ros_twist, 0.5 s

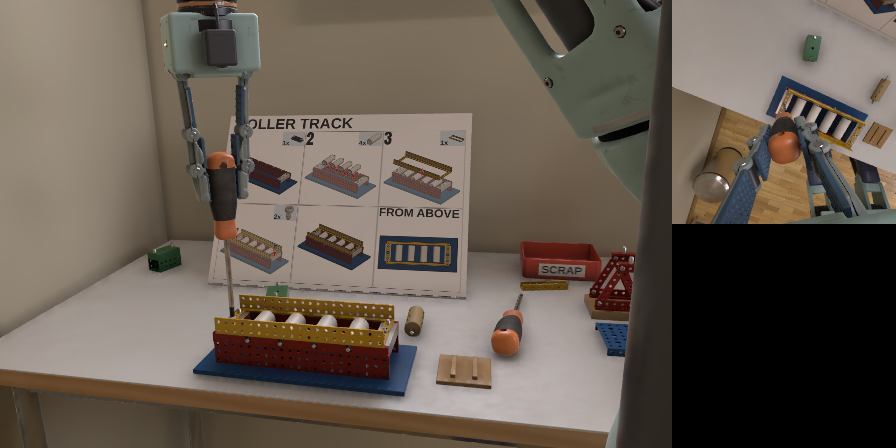R 479 267 222, 0 0 -100, 22 -98 -1, 31. Base. Camera -208 274 347, 95 -19 -26, -21 -98 -3

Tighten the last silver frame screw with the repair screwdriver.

twist: {linear: {x: 0.000, y: -0.001, z: 0.000}, angular: {x: 0.00, y: 0.00, z: -2.17}}
gripper: {position: 0.022}
cmd_vel: {linear: {x: 0.000, y: 0.000}, angular: {z: 0.000}}
